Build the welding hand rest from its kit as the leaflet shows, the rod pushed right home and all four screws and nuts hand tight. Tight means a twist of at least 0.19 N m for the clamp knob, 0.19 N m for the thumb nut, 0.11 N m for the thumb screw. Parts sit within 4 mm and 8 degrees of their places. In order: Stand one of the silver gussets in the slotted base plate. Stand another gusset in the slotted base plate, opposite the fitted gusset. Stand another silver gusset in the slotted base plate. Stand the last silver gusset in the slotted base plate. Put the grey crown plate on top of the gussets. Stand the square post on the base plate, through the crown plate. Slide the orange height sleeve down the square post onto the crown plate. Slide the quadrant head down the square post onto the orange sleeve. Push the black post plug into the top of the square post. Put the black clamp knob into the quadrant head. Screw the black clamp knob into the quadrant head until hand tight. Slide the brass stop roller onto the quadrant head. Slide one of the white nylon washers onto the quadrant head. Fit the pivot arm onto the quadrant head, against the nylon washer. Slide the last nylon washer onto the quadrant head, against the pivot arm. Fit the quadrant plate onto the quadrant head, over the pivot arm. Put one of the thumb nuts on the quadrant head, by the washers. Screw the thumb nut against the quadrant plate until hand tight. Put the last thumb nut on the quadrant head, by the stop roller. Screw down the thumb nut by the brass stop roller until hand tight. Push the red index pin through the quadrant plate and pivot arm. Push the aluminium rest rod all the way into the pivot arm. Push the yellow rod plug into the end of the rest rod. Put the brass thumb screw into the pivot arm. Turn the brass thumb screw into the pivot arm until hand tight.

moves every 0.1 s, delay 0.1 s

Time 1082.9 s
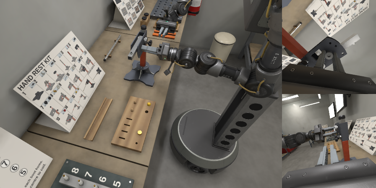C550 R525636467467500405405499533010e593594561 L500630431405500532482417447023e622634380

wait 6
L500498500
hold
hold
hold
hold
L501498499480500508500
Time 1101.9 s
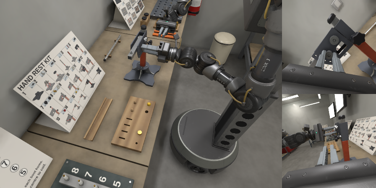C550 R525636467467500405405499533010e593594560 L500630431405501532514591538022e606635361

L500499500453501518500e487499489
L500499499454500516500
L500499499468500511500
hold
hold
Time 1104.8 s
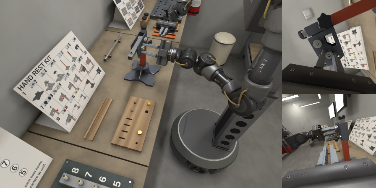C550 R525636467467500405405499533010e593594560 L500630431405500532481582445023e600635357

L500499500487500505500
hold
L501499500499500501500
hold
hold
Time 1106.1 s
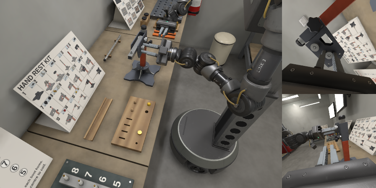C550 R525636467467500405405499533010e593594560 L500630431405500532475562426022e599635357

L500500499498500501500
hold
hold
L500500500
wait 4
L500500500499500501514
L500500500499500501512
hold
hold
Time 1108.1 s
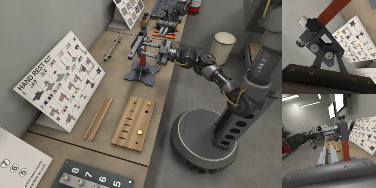C550 R525636467467500405405499533010e593594560 L500630431405500532474560424034e599635356

L517499494
L512500496
hold
hold
hold
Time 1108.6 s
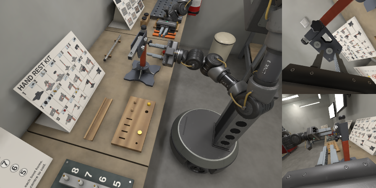C550 R526636467467500405405499533010e593594560 L507630429405500532474560424034e604634353

hold
R501504510505499497530 L505503508505505497506
R502509520511499493500 L510506515510510494500
R501511527514499492500 L513508520512512492500
R501513527515499491500 L513508520511511491500
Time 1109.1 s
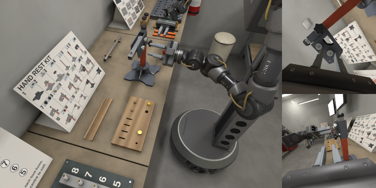C550 R526638470468507405405501532027e593590563 L508631432408501538472565430037e604634352

R500512528515499492500 L513509521511511490500
R500511528515499492500 L513509520511511489500
R499511529516499492500 L514509520510512489500e487497488
R499510529516500492500 L514509519510512488500
R499510529516500493500 L512510519509511488500
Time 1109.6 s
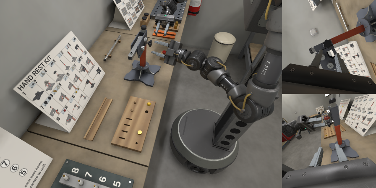C550 R526644484472534410405506532040e591577570 L515635442417507555473582449040e600633347

R499511530516500493500 L512511520508511487500
R498511532516500493500 L512511520507510487500
R498511533515501493500 L512511520507510486500
R497511533515501493500 L514512519506510485500
R496510533516501493500 L515513518506510485500
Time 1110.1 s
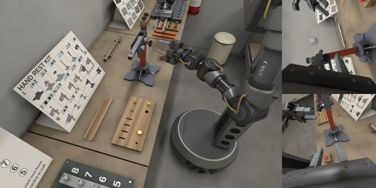C550 R525649499477559423406509534040e588566572 L521640451430514570484592465040e594632345

R495509532516501494500 L514513517505509485500
R494508532516501494500 L513514518504509484500
R494508532516501494500 L512514518503509483500
R494506532516501494500 L511514518502508482500
R495504530516502494500 L510514518501507483500
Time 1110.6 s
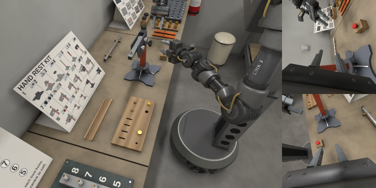C550 R523653515483579441408509538040e582557571 L527647460447524581505596474040e587631344

R495502529516502494500 L511514518500507483500
R496501528516502494500e487488490 L510514518499507483500
R496502527516502494500 L507512517498506482500
R495501527517502495500 L506513517497505482500
R494501527517502495500e485494486 L505513517496504483500
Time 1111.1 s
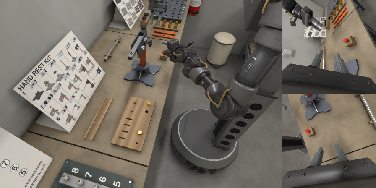C550 R520655529490593464410507543040e576551566 L532654469465537586530591473040e577630349

R494500527516502495500 L506513517495504483500
R495500525516503494500 L507512518494503482500
R495500525516503495500e483498481 L507512517493502482500
R495500523516503495500 L505512517492501484500e477497526
R497500515 L504512516492501484500
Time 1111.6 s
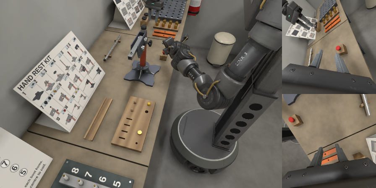C550 R517655542497600491412502548040e568548559 L535660478483552584553576464040e567629358

R499500506505500498500 L504512515490500484500
L503509513489499485500
L503509512488498486500
L503510510488497486500
L502509509487497487500
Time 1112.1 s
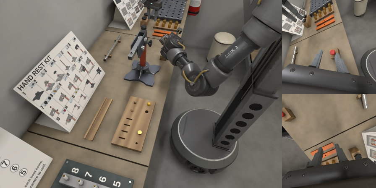C550 R517655546500600500413500549040e566549555 L537666484497567574571554454040e557627372

R500500500 L502509507486496488500
L501509507485495488500
L501509506485493489500
L501508506485493491500
L500508505485493493500
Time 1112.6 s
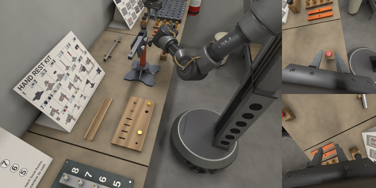C550 R517655546500600500413500549040e566549555 L537670488507582557583527451040e550622389

L499507505485492494500
L499506503484491496500
L498506502484491497500
L497505502485491498500
L497505501486490498500
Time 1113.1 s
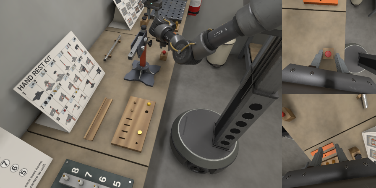C550 R517655546500600500413500549040e566549555 L537674490509593536591507460040e547615406

L498503501490493499500
L499501500
hold
hold
hold
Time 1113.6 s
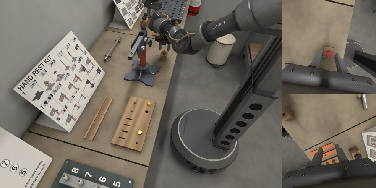C550 R517655546500600500413500549040e566549555 L536675491508597524595500468040e547610414

hold
L500504500500500500496
L500509500
L501512500
L501511500
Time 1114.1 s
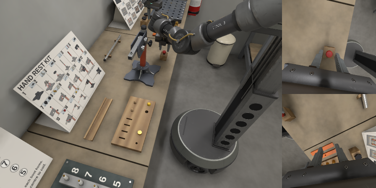C550 R517655546500600500413500549040e566549555 L536677491508597524595500468036e547610414

L500511500
L500511500
L500508500
hold
hold
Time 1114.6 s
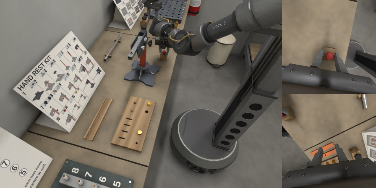C550 R517655546500600500413500549040e566549555 L536682491508597524595500468036e548611414

hold
L501499500
L502499501500500500494
hold
hold
L500500499500500500504
